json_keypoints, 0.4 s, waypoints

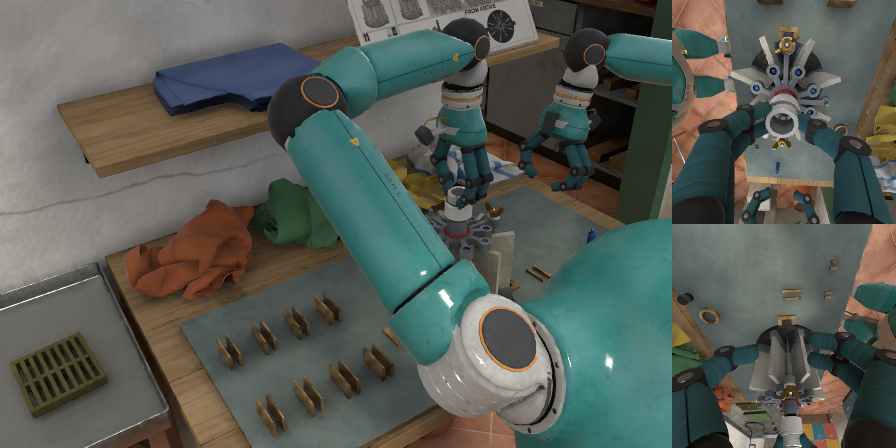R 413 -222 197, 0 25 -97, -100 0 0, 48, tips 0 -34 129, 12 32 130, -12 31 130. L 410 -16 253, -3 2 -100, 100 -1 -3, 25, tips 0 21 145, 12 -21 147, -12 -22 146. Base. Camera -257 574 753, 74 -41 -53, -51 -86 -6
{"right": {"points": [413.2, -252.3, 313.4, 447.2, -221.8, 197.3, 378.9, -221.9, 197.4], "thumb": [0.0, -33.7, 129.4], "index": [11.5, 32.0, 130.5], "middle": [-11.5, 31.2, 130.1]}, "left": {"points": [413.3, -18.8, 373.2, 432.2, -16.6, 252.5, 386.9, -16.3, 254.0], "thumb": [0.0, 21.0, 144.6], "index": [11.5, -20.9, 146.9], "middle": [-11.5, -22.0, 146.4]}, "base": [0.0, 0.0, 0.000]}

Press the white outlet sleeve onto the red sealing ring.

{"right": {"points": [413.3, -251.5, 313.6, 447.5, -221.7, 197.3, 378.9, -221.9, 197.3], "thumb": [0.0, -34.3, 129.4], "index": [11.5, 32.2, 130.5], "middle": [-11.5, 31.5, 130.2]}, "left": {"points": [414.8, -18.7, 367.3, 425.8, -16.1, 246.8, 394.6, -16.0, 248.0], "thumb": [0.0, 0.0, 136.5], "index": [11.5, -1.0, 138.8], "middle": [-11.5, -4.7, 140.5]}, "base": [0.0, 0.1, 0.000]}
